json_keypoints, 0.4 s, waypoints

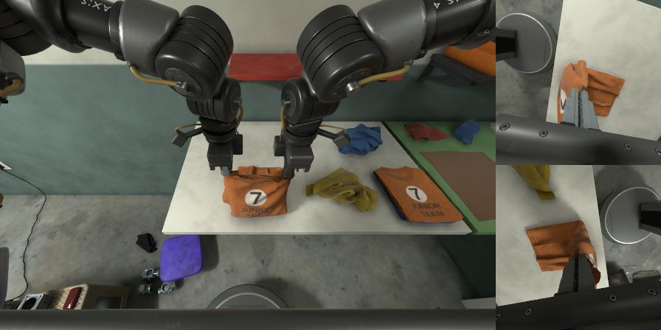R 422 -104 1033, 5 0 -100, -100 -1 -5, 3. L 428 56 1032, 5 0 -100, 100 0 5, 3. Base. Head 0 49. Camera 132 0 1391, 66 0 -75, 0 -100 0
{"right": {"points": [415.4, -103.4, 1152.6, 433.4, -103.9, 1033.4, 410.0, -104.1, 1032.2]}, "left": {"points": [421.5, 55.6, 1151.6, 439.3, 55.6, 1032.4, 416.1, 55.6, 1031.2]}, "base": [0.0, 0.0, 0.000], "head": [-0.002, 0.850]}

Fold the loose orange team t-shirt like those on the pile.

{"right": {"points": [412.7, -103.8, 1154.0, 429.2, -104.4, 1034.7, 409.2, -104.5, 1033.6]}, "left": {"points": [418.1, 55.6, 1152.7, 435.3, 55.7, 1033.5, 415.3, 55.6, 1032.3]}, "base": [37.5, 0.0, -0.002]}
